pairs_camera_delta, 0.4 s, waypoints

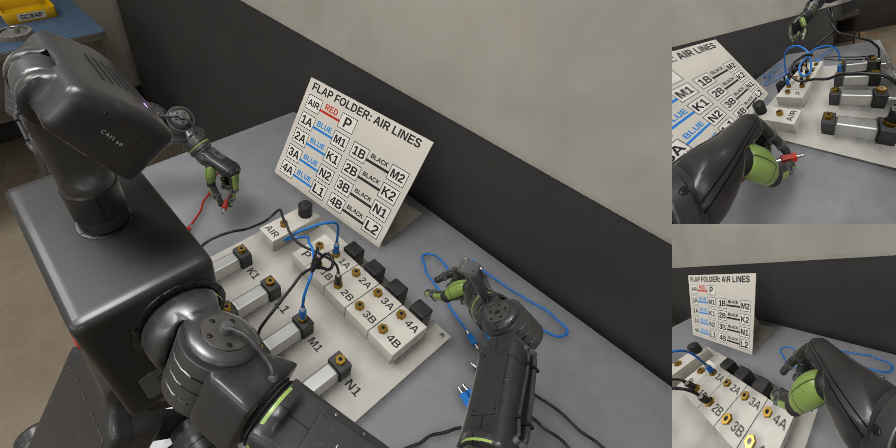R 194 121 834, -59 21 78, 59 -55 59, 14, tips 15 27 124, 15 67 125, 6 44 74, -10 40 66, -22 39 60. L -280 -57 1089, 2 93 36, -99 -4 16, 2, tips 16 -35 124, 17 -58 125, 7 -45 63, -10 -43 56, -22 -42 51. Base. Camera 826, 6 -70 -71

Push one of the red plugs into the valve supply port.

R: position x=+0 y=+0 z=+0 rotation rx=+0.1 ry=+0.0 rz=+0.0 grip=+1 thumb thumb_x=+0 thumb_y=+0 thumb_z=+0 index index_x=+0 index_y=-1 index_z=+0 middle middle_x=+0 middle_y=+0 middle_z=+0 ring ring_x=+0 ring_y=+0 ring_z=+0 little little_x=+0 little_y=+0 little_z=+0 | L: position x=+49 y=-13 z=-11 rotation rx=+8.8 ry=+23.2 rz=+12.2 grip=-2 thumb thumb_x=+2 thumb_y=-15 thumb_z=-5 index index_x=+2 index_y=+15 index_z=-6 middle middle_x=+0 middle_y=+0 middle_z=+0 ring ring_x=+0 ring_y=+0 ring_z=+0 little little_x=+0 little_y=+0 little_z=+0 | base forward=+0 left=+0 turn_left=+0.0
